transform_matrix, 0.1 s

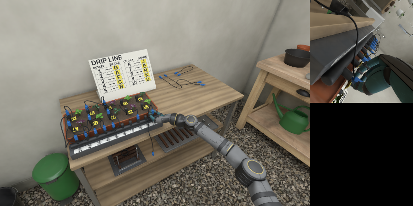R 774 104 930, 99 14 -7, -14 99 -1, 7, tips 9 29 104, 21 48 105, 2 50 105. Base. Camera 153 366 1544, 71 -31 -63, -40 -92 0
matrix: -0.069 -0.143 0.987 0.774 -0.016 0.990 0.143 0.104 -0.998 -0.006 -0.070 0.930; gripper: 0.007; thumb: 0.009 0.029 0.104; index: 0.021 0.048 0.105; middle: 0.002 0.050 0.105
base: 0.000 0.000 0.000

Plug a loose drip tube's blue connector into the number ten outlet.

matrix: -0.077 -0.143 0.987 0.775 -0.021 0.990 0.142 0.103 -0.997 -0.009 -0.080 0.920; gripper: 0.000; thumb: 0.018 0.058 0.090; index: 0.017 0.032 0.097; middle: 0.004 0.040 0.100
